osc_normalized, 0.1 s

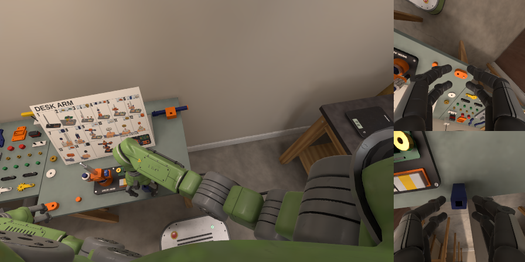R 310 165 55, -25 3 -97, -14 -99 0, 49, tips 19 -33 146, 18 32 147, -18 33 147, -18 -34 147. L 255 521 132, 16 8 -98, -45 89 0, 27, tips 18 21 146, 18 -22 146, -18 -22 146, -18 21 146. Base. Camera 97 -10 862, 48 -9 -87, -19 -98 0

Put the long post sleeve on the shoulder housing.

[0.000, 0.000, 0.000, 0.000, 0.000, 0.000, 0.26, 0.000, 0.016, 0.000, 0.000, -0.022, 0.000, 0.000, -0.019, 0.004, 0.000, 0.015, 0.000, 0.000, 0.000, 0.000, 0.000, 0.000, 0.000, 0.56, 0.000, 0.000, 0.000, 0.000, 0.000, 0.000, 0.000, 0.000, 0.000, 0.000, 0.000, 0.000, 0.000, 0.000, 0.000]
